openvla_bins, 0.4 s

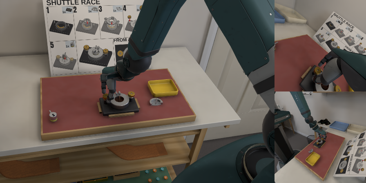R -104 11 962, -23 80 56, -39 -60 70, 21, tips 15 21 124, 15 72 126, 6 43 74. Base. Camera 689, 9 -78 -62

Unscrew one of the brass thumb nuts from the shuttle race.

130 128 129 113 143 193 55 128 128 128 128 128 128 128 128 128 128 128 128
